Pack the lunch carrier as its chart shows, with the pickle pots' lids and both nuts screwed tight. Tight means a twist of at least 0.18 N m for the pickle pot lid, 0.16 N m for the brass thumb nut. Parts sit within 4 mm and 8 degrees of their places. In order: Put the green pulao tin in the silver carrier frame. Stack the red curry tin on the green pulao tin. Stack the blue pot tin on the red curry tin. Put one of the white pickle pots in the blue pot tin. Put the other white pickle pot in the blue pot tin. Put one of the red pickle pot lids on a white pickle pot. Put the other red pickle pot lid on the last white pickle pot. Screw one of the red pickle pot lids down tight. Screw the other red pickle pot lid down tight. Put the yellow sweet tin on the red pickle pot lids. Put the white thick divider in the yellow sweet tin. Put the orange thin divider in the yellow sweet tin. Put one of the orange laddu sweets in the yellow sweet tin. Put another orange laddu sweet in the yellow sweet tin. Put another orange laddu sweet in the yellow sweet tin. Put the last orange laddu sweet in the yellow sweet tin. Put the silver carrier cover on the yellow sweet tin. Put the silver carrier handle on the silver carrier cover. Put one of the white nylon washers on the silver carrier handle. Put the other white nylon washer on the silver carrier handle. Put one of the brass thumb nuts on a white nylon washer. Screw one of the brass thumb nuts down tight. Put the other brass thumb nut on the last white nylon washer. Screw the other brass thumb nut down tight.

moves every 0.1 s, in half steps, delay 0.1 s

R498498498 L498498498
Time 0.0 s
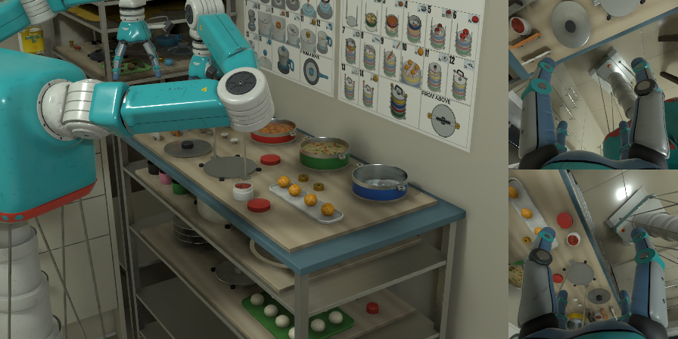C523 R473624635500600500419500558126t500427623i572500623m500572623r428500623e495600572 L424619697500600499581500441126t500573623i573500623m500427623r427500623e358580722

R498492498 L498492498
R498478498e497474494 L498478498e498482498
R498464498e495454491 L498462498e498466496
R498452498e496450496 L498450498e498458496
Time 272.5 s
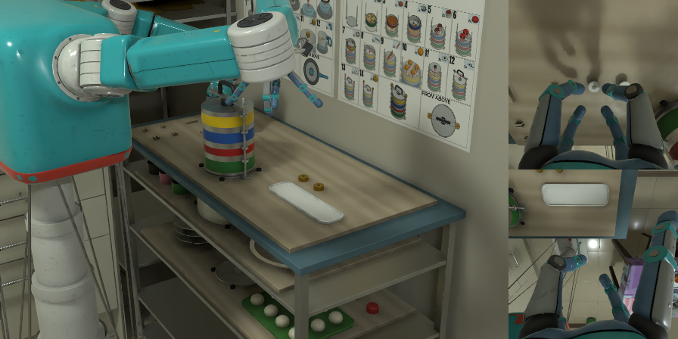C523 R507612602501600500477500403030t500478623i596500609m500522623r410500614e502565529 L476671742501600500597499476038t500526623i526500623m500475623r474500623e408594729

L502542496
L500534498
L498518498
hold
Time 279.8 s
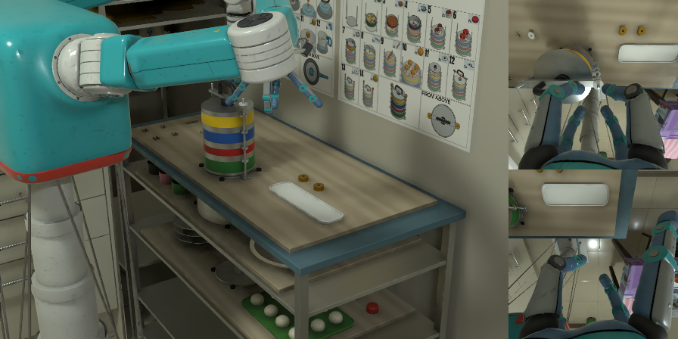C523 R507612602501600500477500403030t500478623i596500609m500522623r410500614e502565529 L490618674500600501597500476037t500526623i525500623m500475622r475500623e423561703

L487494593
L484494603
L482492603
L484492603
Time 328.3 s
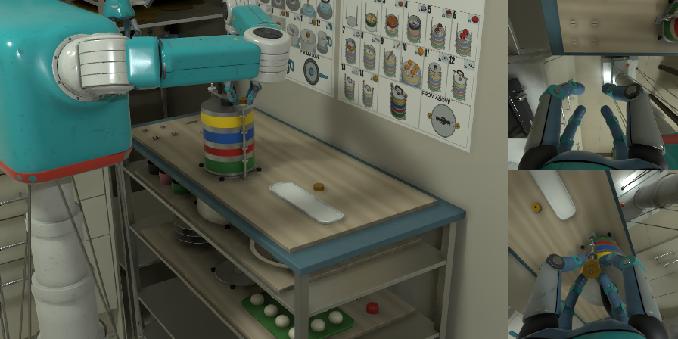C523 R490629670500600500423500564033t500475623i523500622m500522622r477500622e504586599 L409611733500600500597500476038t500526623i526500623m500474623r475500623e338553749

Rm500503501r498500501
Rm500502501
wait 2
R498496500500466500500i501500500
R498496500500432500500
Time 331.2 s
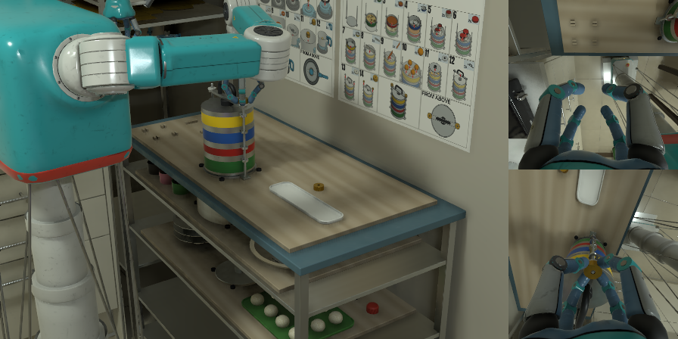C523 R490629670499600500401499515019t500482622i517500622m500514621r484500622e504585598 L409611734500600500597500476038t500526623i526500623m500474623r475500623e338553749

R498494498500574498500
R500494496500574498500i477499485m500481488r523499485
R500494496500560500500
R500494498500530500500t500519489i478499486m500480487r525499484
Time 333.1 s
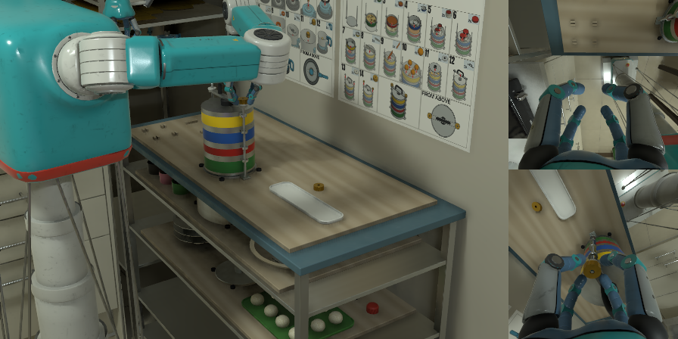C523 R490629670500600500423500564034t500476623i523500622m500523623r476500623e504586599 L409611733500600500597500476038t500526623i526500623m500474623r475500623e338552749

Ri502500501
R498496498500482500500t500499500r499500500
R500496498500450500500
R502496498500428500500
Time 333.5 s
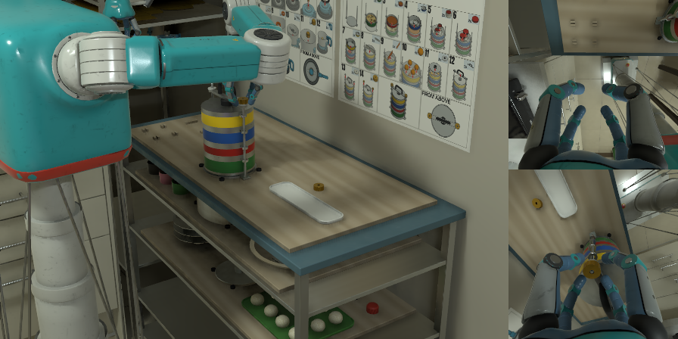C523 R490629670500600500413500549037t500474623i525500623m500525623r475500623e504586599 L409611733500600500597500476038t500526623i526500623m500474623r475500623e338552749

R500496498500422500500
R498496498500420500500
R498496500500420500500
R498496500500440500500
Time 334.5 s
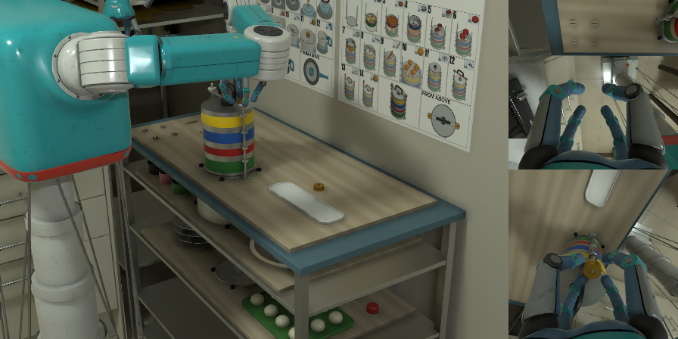C523 R491629669500600500402500479037t500474623i525500623m500525623r475500623e504585598 L409611733500600500597500476038t500526623i526500623m500474623r475500623e338552749

Rt500509500i491500500m500491500r509500500
Rt500505498i491500496m500492497r508500497
Rt500511493i484500490m500484490r516500490
Rt500518488i475500482m500475483r526500483
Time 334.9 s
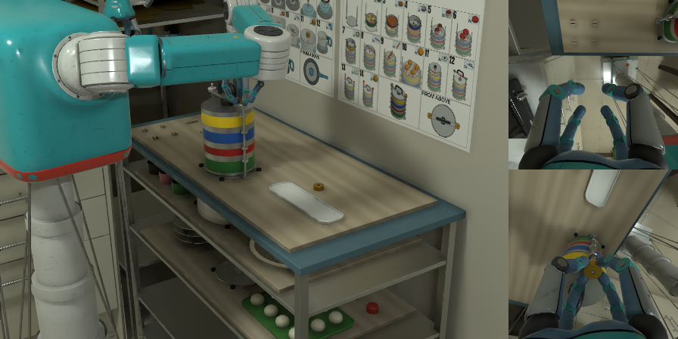C523 R491629669500600500402500479022t500482623i517500623m500517623r482500623e504585598 L409611733500600500597500476038t500526623i526500623m500474623r475500623e338552749

Rt500516490i478500486m500478486r523500486
Rt500512494i484500491m500484491r518500491
Rr518500490
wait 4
R498492500
hold
hold
R498492500500540500500i484499491r518499490
R498492500500578500500t500514492i481499489m500481489r521499488
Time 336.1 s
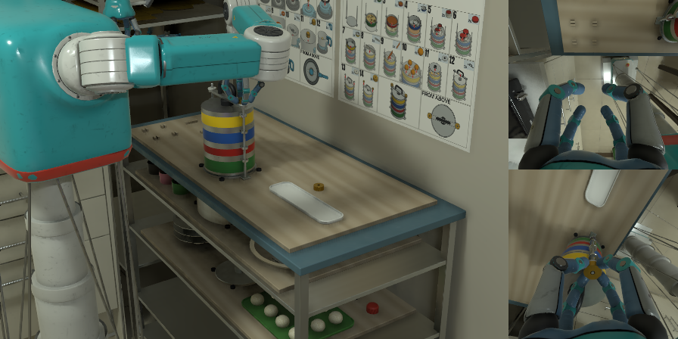C523 R491629669500600500401500483020t500483622i516500622m500516622r483500622e504585598 L409611733500600500597500476038t500526623i526500623m500474623r475500623e338552749

R498492500500584500500t500516491i479499487m499478487r523499486
R498492500500578500500t500517489i475499484m499476484r526499483
R498492498500574500500i475499484m499478486r526499483
R498492498500568500500i475499484r525499484
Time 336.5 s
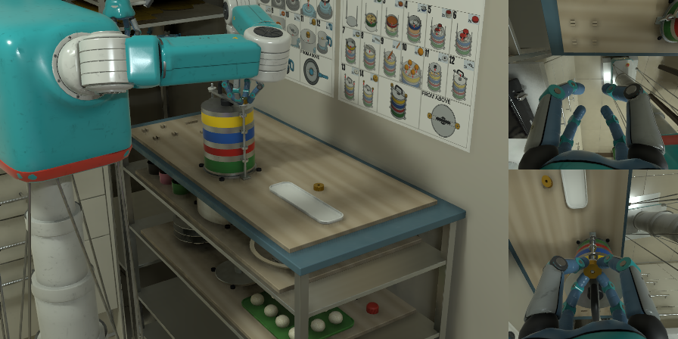C523 R491629670500600500409500542019t500483622i516500622m500516621r484500621e504585598 L409611734500600500597500476038t500526623i526500623m500474623r475500623e338552749

R498494498500544500500i476499485r525499484
hold
hold
Rt500517490i477499485m499477485r526499483
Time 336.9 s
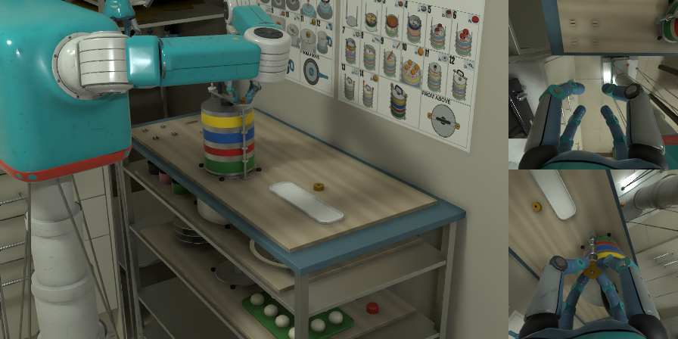C523 R490628669499600500422500563019t500483621i515500622m500516621r483500622e504586598 L409611733500600500597500476038t500526623i526500623m500474623r475500623e338552749

Rt500513493i482499489m499482489r521499488
Rt500504498i493500497m500493497r508500497
Rt500499500i501500500m500501500r499500500
Rt500498500i502500500m500502500r498500500
Rt500497500i503500500m500503500r497500500
Rt500497500i503500500m500503500r497500500
Rt500497500r497500500
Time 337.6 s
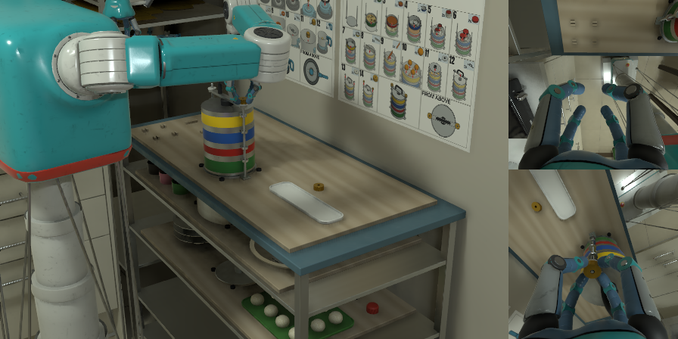C523 R490628669499600500423500564025t500480622i518500622m500519622r480500622e504585598 L409611733500600500597500476038t500526623i526500623m500474623r475500623e338552749

Ri504500500m500504500r497500500
Rt500498501i505500501m500504501r497500501
Rt500497501m500504501r497500501
Ri504500501m500503501
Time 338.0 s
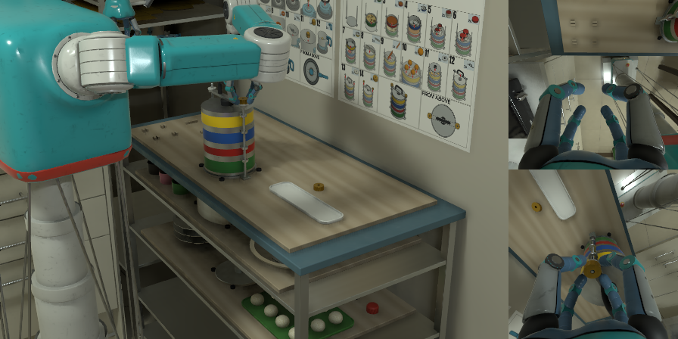C523 R490628669499600500423500564032t500477622i523500622m500523622r477500623e504585598 L409611733500600500597500476038t500526623i526500623m500474623r475500623e338552749

Rt500498501
Rr499500500
Rm500501500
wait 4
R500498500
hold
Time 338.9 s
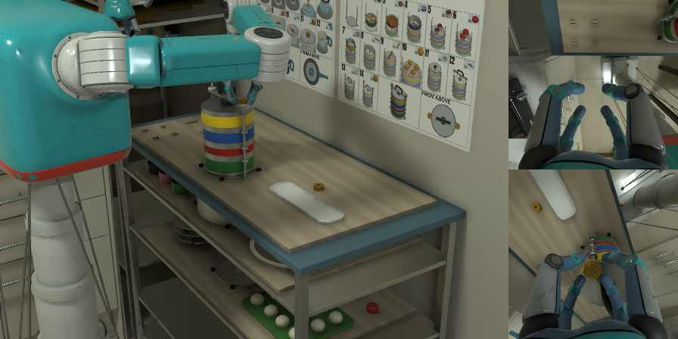C523 R491628669499600500423500564037t500475623i525500623m500525623r475500623e504585598 L409611733500600500597500476038t500526623i526500623m500474623r475500623e338552749

hold
R498496498
hold
R498484498
R498464498
R500448498
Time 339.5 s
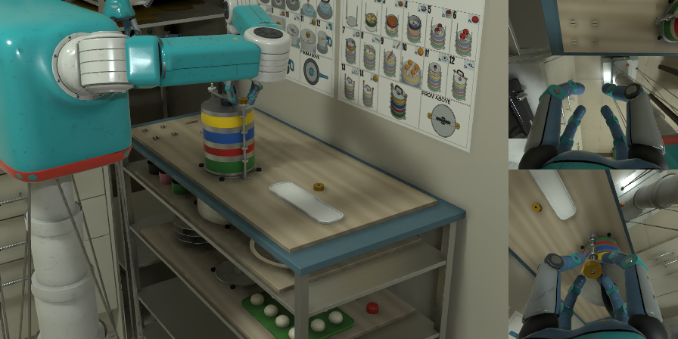C523 R491627669499600500423500564037t500475623i525500623m500525623r475500623e504584599 L409611733500600500597500476038t500526623i526500623m500474623r475500623e338552749

R504442498500496500500e502456498
R517450494500480500500e505456492
R531470487500458498500
R550488479502436498500
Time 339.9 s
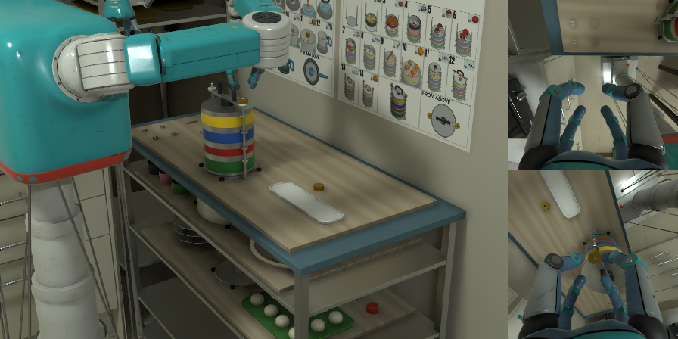C523 R493616668500600500416500555037t500475623i525500623m500525623r475500623e505576597 L409611734500600500597500476038t500526623i526500623m500474623r475500623e338553748

R565504472500418500500
R573522469500408500500
R571546470500408500500
R563566472500414498500
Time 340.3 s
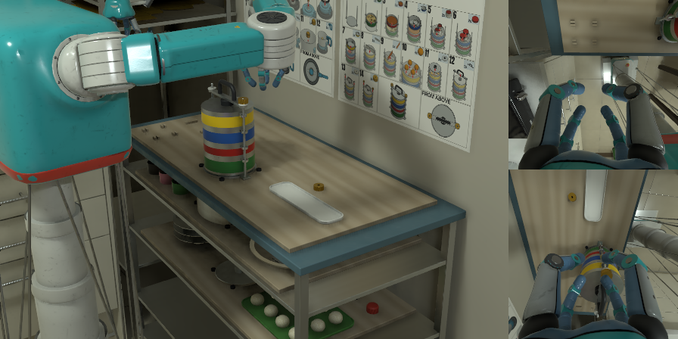C523 R508620663500600501400500496037t500475623i525500623m500525623r475500623e508579590 L409611733500600500597500476038t500526623i526500623m500474623r475500623e338553749

R555578475500426498500
R550586479500434498500
R546586480500436500500
R546586480500436500500
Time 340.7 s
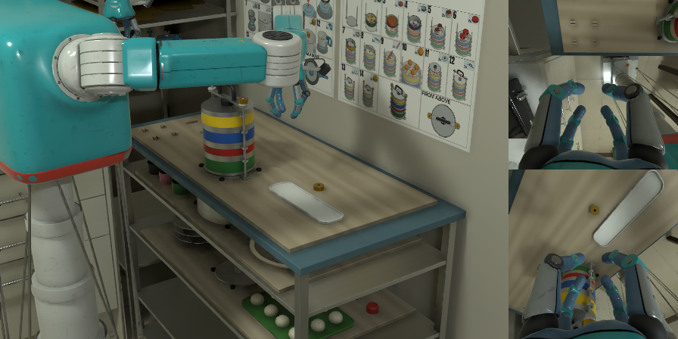C523 R520638658500600500417500444037t500475623i525500623m500525623r475500623e509588585 L409611733500600500597500476038t500526623i526500623m500474623r475500623e338553749

R546586480500438498500
R546586478500438498500
R542582480500440500500
R538570483500448500500
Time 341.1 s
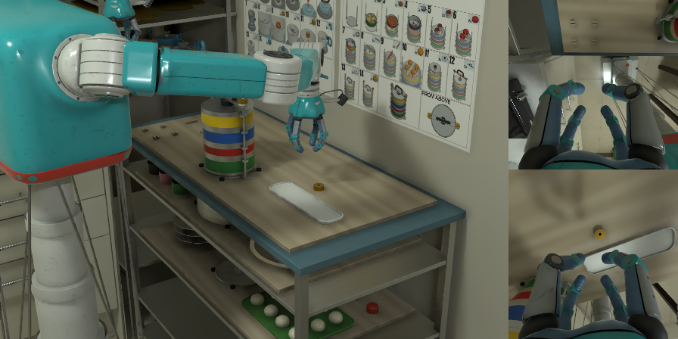C523 R531658654500600500452500412037t500475623i525500623m500525623r475500623e508597585 L409611733500600500597500476038t500526623i526500623m500474623r475500623e338553749

R527550486500462498500
R515528491500476498500
R506508497
hold
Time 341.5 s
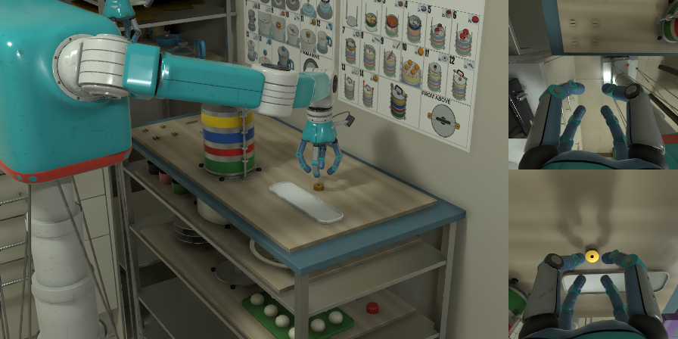C523 R536668652500600500475500403037t500475623i525500623m500525623r475500623e506600587 L409611733500600500597500476038t500526623i526500623m500474623r475500623e338553749

R498496500
hold
hold
R496514500
R494534501
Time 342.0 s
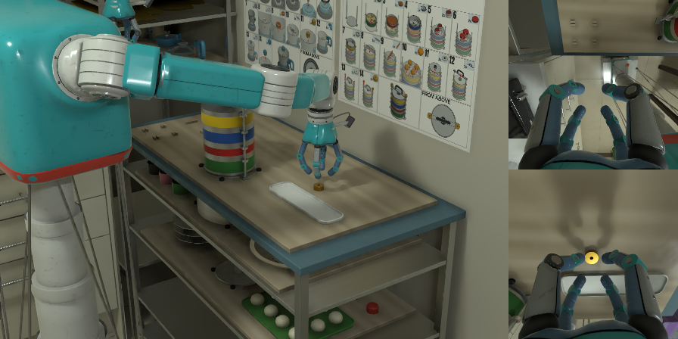C523 R536670652500600500475500403037t500475623i525500623m500525623r475500623e506601587 L409611733500600500597500476038t500526623i526500623m500474623r475500623e338553749

R496542502
R498534500
R498518500
hold
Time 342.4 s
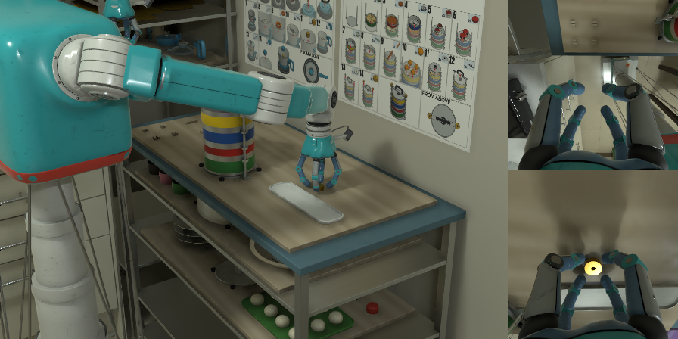C523 R536678652500600500475500403037t500475623i525500623m500525623r475500623e504605589 L409611733500600500597500476038t500526623i526500623m500474623r475500623e338553749

hold
R498496500
Rt500505500i496500500m500497500r504500500
Ri495500500m500491500r505500500
Rt500505500i495500500m500496500
Rt500505500i495500500m500496500r505500500
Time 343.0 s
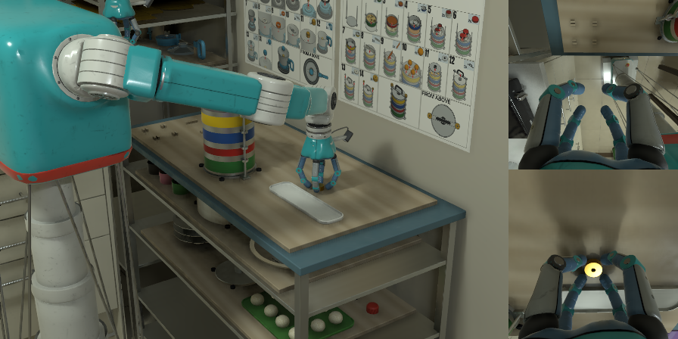C523 R536678652500600500475500403027t500479623i522500623m500520623r478500623e504605589 L409611733500600500597500476038t500526623i526500623m500474623r475500623e338553749

Rt500504500i495500500m500496500r505500500
Rt500503499i496500499m500496499r504500499
Rt500506497i491500496m500491496r509500496
Rt500506497i490500496m500490496r509500496
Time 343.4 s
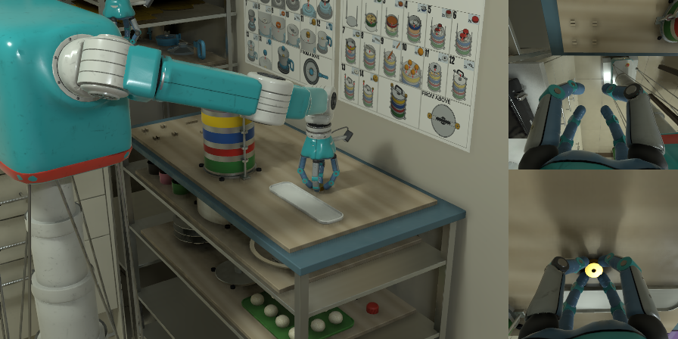C523 R536678653500600500475500403022t500483623i518500623m500518623r482500623e504605589 L409611733500600500597500476038t500526623i526500623m500474623r475500623e338553749

R498494498i491500496r508500496
R498478498r507500497
R500462500
R500456500
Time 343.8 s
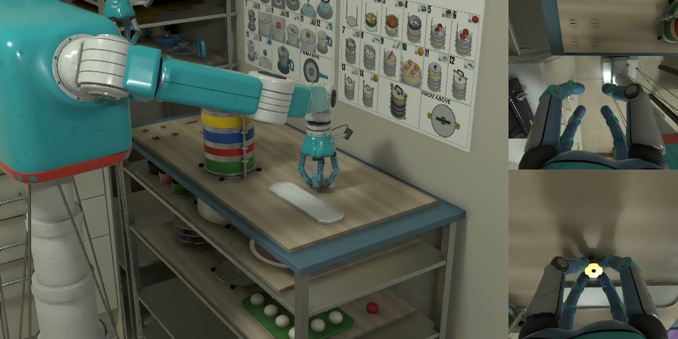C523 R536674652500600500475500403021t500483623i518500623m500517623r483500622e505603588 L409611733500600500597500476038t500526623i526500623m500474623r475500623e338553749

R498460500
R498474500
R500488498
hold
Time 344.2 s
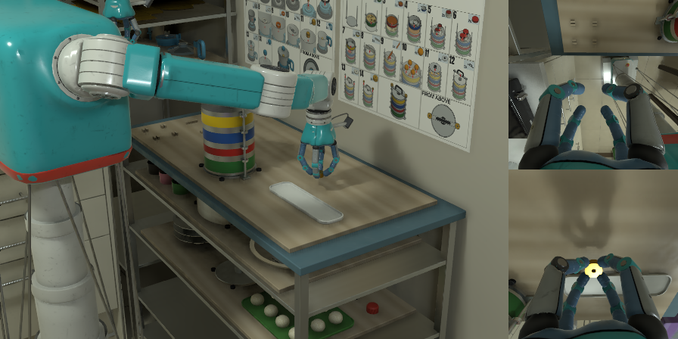C523 R536669652500600500475500403021t500483623i518500623m500517623r483500622e506601587 L409611733500600500597500476038t500526623i526500623m500474623r475500623e338553749

hold
R489478505500488500500
R479456514500472500500
R468434525500458500500
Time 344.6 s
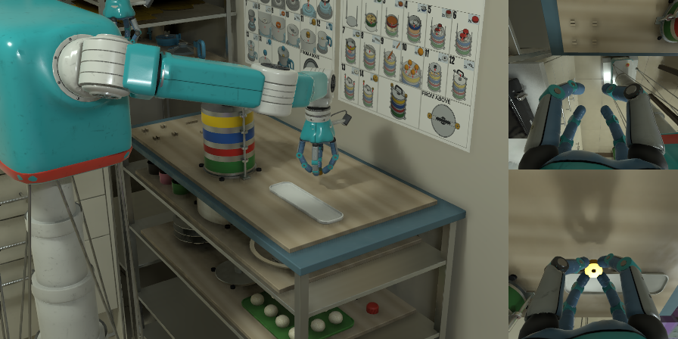C523 R534665654500600500485500401021t500483623i518500623m500517623r483500622e507598587 L409611733500600500597500476038t500526623i526500623m500474623r475500623e338553749

R461422531500448502500
R459412532500442500500
R457410532500442500500
R455408534500442502500
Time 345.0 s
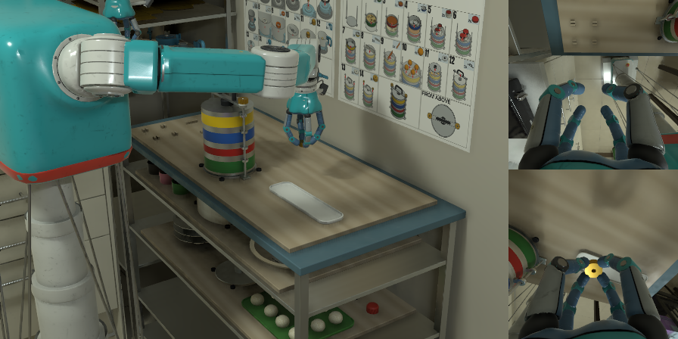C523 R525647661500600500527500404021t500483623i518500623m500517623r483500622e508589590 L409611733500600500597500476038t500526623i526500623m500474623r475500623e338553749

R455408534500440502500
R455408534500440500500
R455410534500440500500
R452410538500434500500
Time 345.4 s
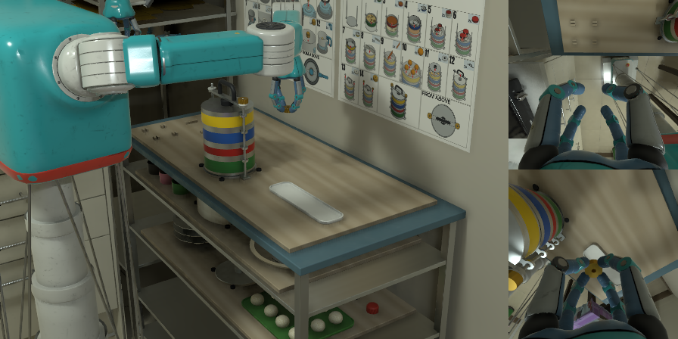C523 R515628668500600500567500426021t500483623i518500623m500517623r483500622e506579596 L409611733500600500597500476038t500526623i526500623m500474623r475500623e338553749

R450418540500430500500
R444438543500424502500i492499497m500491496r506499498
R437456548500416500500
R431476552500410500500
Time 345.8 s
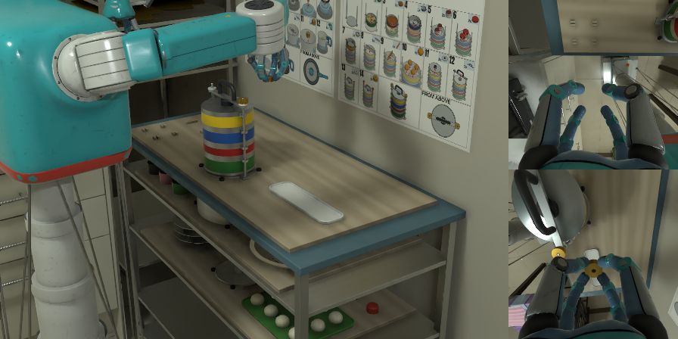C523 R503614678500600500597500476021t500483623i518500623m500517623r483500623e500572606 L409611733500600500597500476038t500526623i526500623m500474623r475500623e338553749

R429492552500404500500
R427498553500400500500i491499496m500490496r507499497
R427498553502402500500t500507497i490499495m500489495r508499496
R425498555502400500500i489499495m500488494r510499496
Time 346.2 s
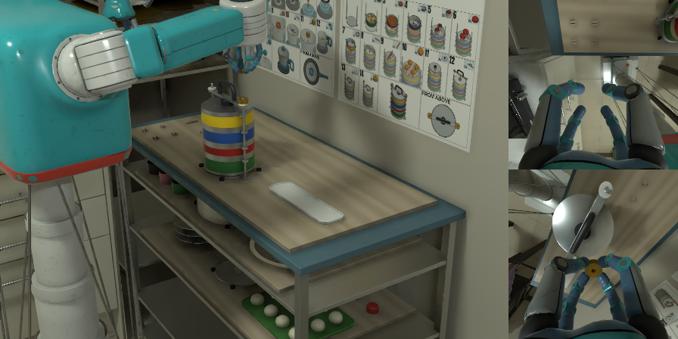C523 R487614690500600500587500548020t500483623i518500623m500517623r483500623e491571618 L409611733500600500597500476038t500526623i526500623m500474623r475500623e338553749

R429498554500402500500t500508496i488499494m500487493r510499495
R435498550500410498500i488499494r510499495
R446500539500426498500i488499494r510499495
R461508527502448500500t500506497i490499495m500490495r508499496
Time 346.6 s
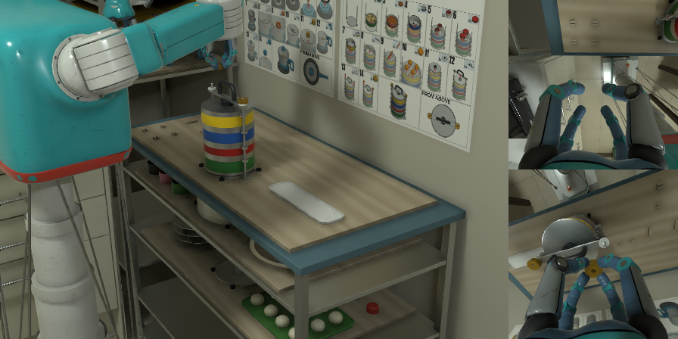C523 R473615701500600500539500592020t500483622i517500622m500517622r483500622e478570629 L409611734500600500597500476038t500526623i526500623m500474623r475500623e338553749

R477514514502470500500t500505498i493499497m500492497r506499498
R489510505500486500500i492498497r506498498
Ri492498497r506498498
Ri492498497m500491496r506498497
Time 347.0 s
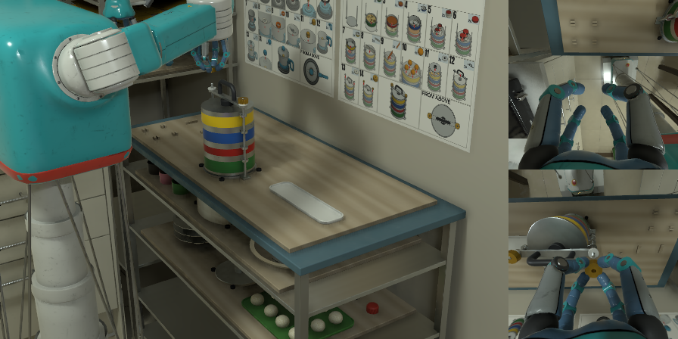C523 R470617703500600500525500597021t500483623i518500623m500517623r483500623e476572631 L409611734500600500597500476038t500526623i526500623m500474623r475500623e338553749

Ri492498496r506498497
Ri492498496r506498497
Ri492498497r506498498
Ri492498497r506498498
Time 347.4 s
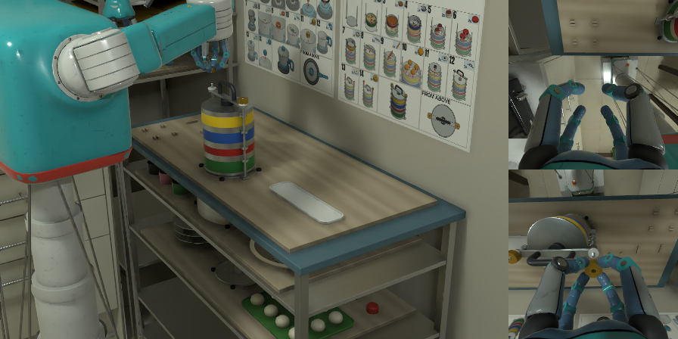C523 R470617703500600500525500597021t500483623i518500623m500517622r483500623e476572631 L409611733500600500597500476038t500526623i526500623m500474623r475500623e338553749

Ri492498497r506498498
R500498500500498500500i492498496r506498497
R500512500500488500500i492498497r506498497
R498526498500476500500i492498497r506498497
R498530498500474500500i492498497r506498498
R500524500500478498500i492498497r506498498
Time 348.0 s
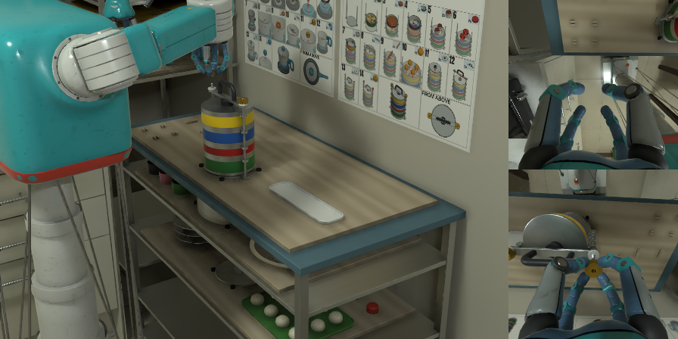C523 R470622703499600500514500599021t500483623i518500623m500517622r483500622e476575630 L409611733500600500597500476038t500526623i526500623m500474623r475500623e338553749

R498518500i492498496r506498498
R498512500500496500500i492498496r506498497
R498510498i492498496r506498497
R498510498i492498497r506498497
